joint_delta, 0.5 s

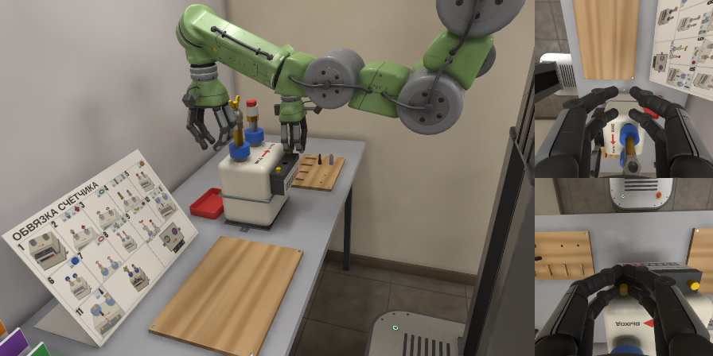R joints -10 -11 61 61 118 151 37, 481 -126 906, -5 0 -100, -1 100 0, 0, tips 18 -7 146, 18 6 146, -18 12 148, -18 -14 147. L joints -5 17 71 26 118 150 -57, 592 153 1031, 0 1 -100, 100 -1 0, 15, tips 19 15 147, 18 -15 146, -18 -15 146, -18 15 147. Torso joints 741. Base. Camera 147 891 1370, 35 -81 -46, -93 -36 -7

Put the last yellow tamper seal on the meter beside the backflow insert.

R500505476512514483515500t500502499i500496499m500492497r500507498 L500500500499500500500501t500500500i500500500m500500500r500500500 B500500500
